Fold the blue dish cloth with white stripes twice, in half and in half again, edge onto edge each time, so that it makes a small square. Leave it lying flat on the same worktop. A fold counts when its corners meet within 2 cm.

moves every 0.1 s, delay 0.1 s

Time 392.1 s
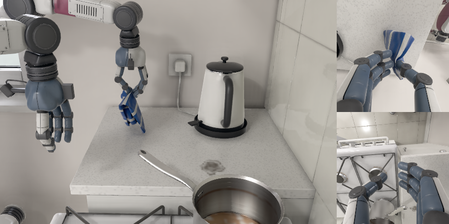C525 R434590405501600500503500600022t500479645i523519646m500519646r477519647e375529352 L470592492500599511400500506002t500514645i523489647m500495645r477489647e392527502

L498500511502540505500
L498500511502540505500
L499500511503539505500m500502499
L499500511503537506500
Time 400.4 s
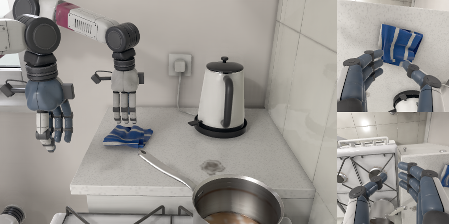C525 R434589405501600500503500600022t500479645i523519646m500519646r477519647e375529352 L468603469500600504504496600040t500530645i523472647m500472647r477472647e398534503

L501501501500515501500m500501500r500501500
L500501501500522501500
L500501501500527501500
L500502501500531501500
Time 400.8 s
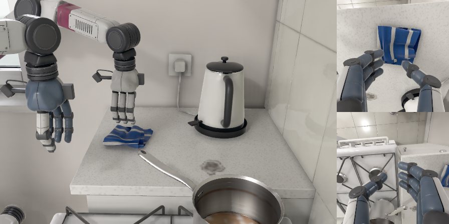C525 R434590405501600500503500600022t500479645i523519646m500519646r477519647e375529352 L468603469500600504518496598039t500529645i523473647m500472647r477472647e398535504

L501502501500534501500
L501502502500536502500
L500502502500537502500
L500502502499537501500
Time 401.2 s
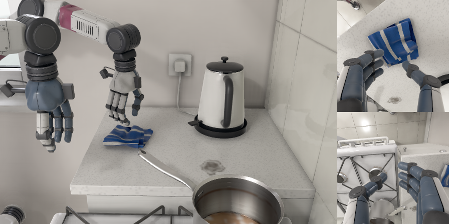C525 R434590405501600500503500600022t500479645i523519646m500519646r477519647e375529352 L468604470500600504566497575038t500529645i523473647m500473647r477473647e400536507

L500502501499536501500
L501502501500534501500
L501502501500532501500
L500502501500528501500
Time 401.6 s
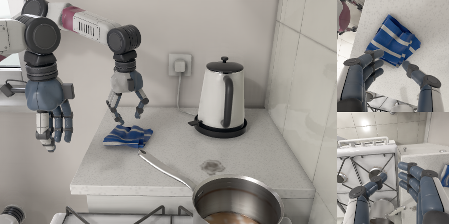C525 R434589405501600500503500600022t500479645i523519646m500519646r477519647e375529352 L468605471500600503595499531038t500529645i523473647m500473647r477473647e401538510

L500501502500523501500
L500501501500516501500
L500501500500510500500
hold
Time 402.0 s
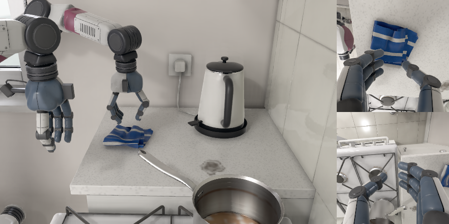C525 R434590405501600500503500600022t500479645i523519646m500519646r477519647e375529352 L468606471499600503600501497038t500529645i523473647m500473647r477473647e402539511

L500500500500501500500
hold
hold
hold
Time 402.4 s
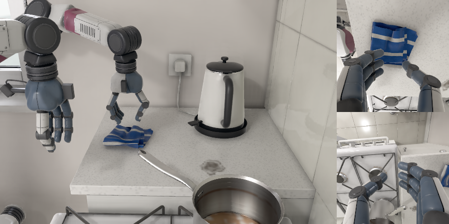C525 R434589405501600500503500600022t500479645i523519646m500519646r477519647e375529352 L468606471500600503600501493038t500529645i523473647m500473647r477473647e402539512

Le497495493
Le493490486
Le491488480
Le491490481
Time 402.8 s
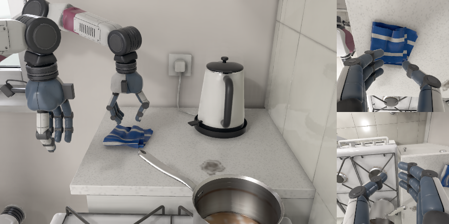C525 R434590405501600500503500600022t500479645i523519646m500519646r477519647e375529352 L468606471499600503600501493038t500529645i523473647m500473647r477473647e400537509

Le492492479
Le491493477
Le491495478
Le494497484
